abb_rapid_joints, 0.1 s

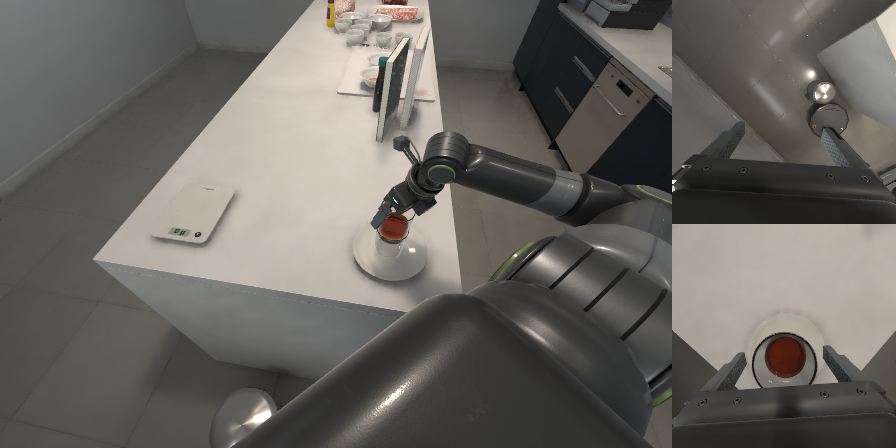R joints -5 71 131 60 -82 37, 396 -408 154, 34 0 -94, 0 -100 0, 110. L joints -47 145 34 160 -96 -39, 470 641 480, 0 0 -100, 0 -100 0, 110. Torso joints 931. Camera 118 -44 638, 52 -37 -77, -57 -82 0
T_ROB_R: MoveAbsJ [-5.5,71.0,130.6,60.0,-82.0,36.9], vmax, fine, tool0;
T_ROB_R: g_MoveTo 110.0;
T_ROB_L: MoveAbsJ [-46.8,144.8,34.4,159.8,-96.3,-38.6], vmax, fine, tool0;
T_ROB_L: g_MoveTo 110.0;
Set_torso [931.2];

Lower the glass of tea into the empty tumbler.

T_ROB_R: MoveAbsJ [-5.1,72.2,130.7,61.0,-81.7,37.5], vmax, fine, tool0;
